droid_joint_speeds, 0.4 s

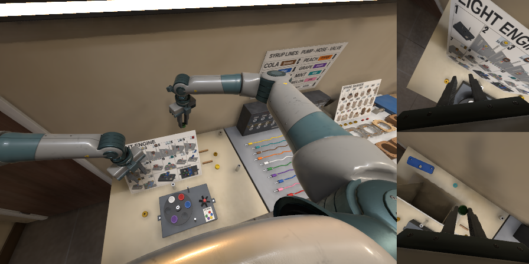R joints 82 26 -91 94 -103 81 -136, 656 -87 263, 12 5 -99, 42 -91 1, 28. L joints 87 40 -113 128 -109 71 -49, 444 174 196, 0 -1 -100, 64 -77 1, 36. Torso joints 939. Base. Camera 131 -22 810, 62 -18 -76, -28 -96 0

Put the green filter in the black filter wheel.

[0.10, -0.04, 0.05, 0.57, 0.07, 0.16, 0.35, 0.85, 0.13, 0.13, -0.01, -0.13, 0.18, -0.02, -0.31, 0.72, -0.005, 0.000, 0.000, 0.000]
